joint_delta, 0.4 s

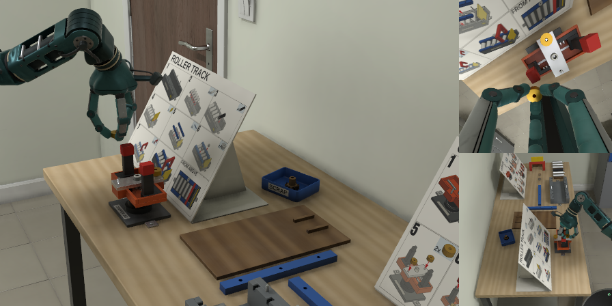R joints 69 10 108 39 -102 121, 271 -315 168, 0 0 -100, -100 -7 0, 19, tips 0 -19 152, 14 8 152, -15 9 152. Torso joints 840. Base. Camera -615 -1254 646, 75 54 -38, 59 -81 1

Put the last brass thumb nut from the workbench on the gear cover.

R590555395528454368486t500513494i484491491m515491492 B500500500
